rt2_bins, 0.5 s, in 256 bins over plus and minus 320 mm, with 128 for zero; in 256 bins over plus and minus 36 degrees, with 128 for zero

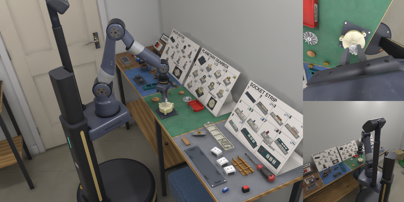R 349 -222 102, 1 1 -100, -95 -33 -1, 25. Base. Camera -616 -1371 1088, 50 67 -55, 76 -64 -8

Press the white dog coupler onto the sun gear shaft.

0 128 128 127 128 128 128 255 128 128 128
